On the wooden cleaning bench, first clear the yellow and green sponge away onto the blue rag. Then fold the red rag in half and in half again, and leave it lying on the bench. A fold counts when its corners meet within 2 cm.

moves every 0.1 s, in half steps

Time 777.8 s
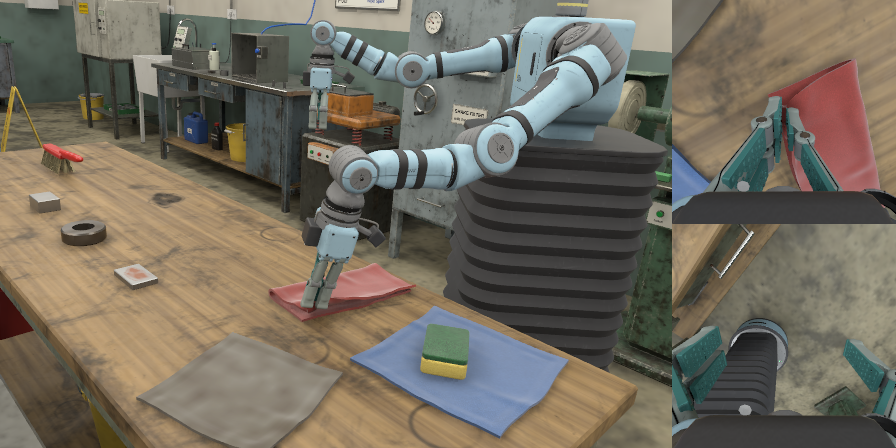C519 R494566633501600502503498600120e551528632 L498610467479598507474488596008e566548488

hold
L500498500497498501500
hold
hold
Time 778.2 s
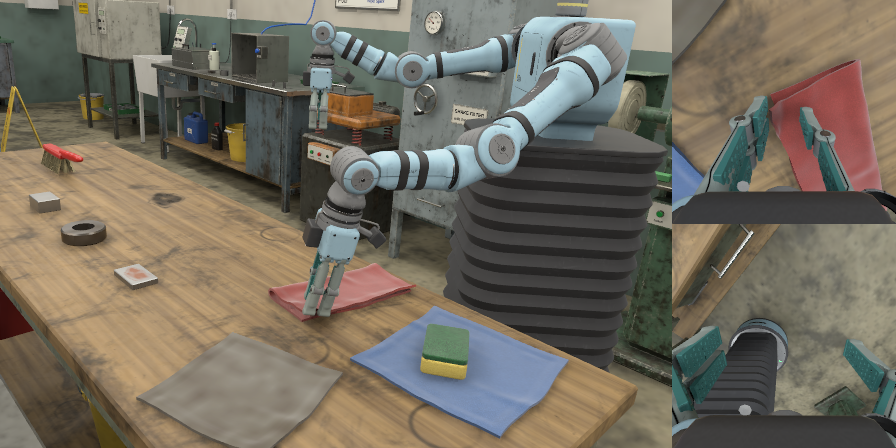C519 R495567634501600502503498600120e551528632 L498610467478597506474489596035e566548488

L501500498
L509500486
L517496474500500500504
L522482472
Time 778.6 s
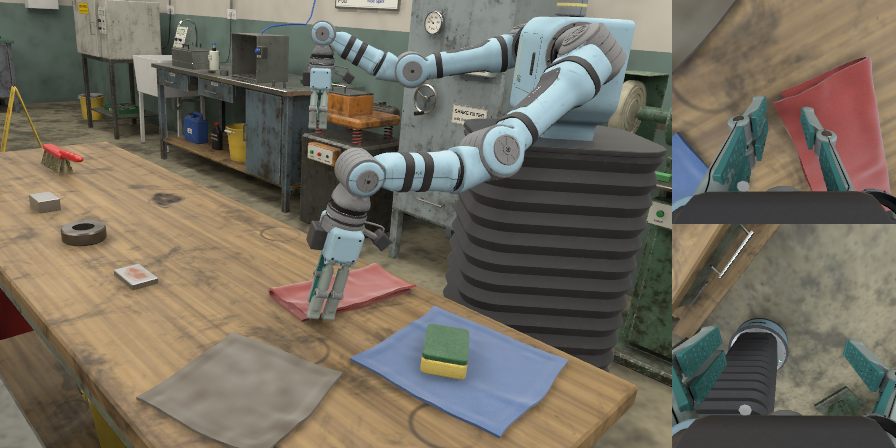C519 R494567634501600502503498600120e551528632 L499610464478597506474489596037e568549486

L520468477500500500508
L511456491
L502446507500500500506
L497446514
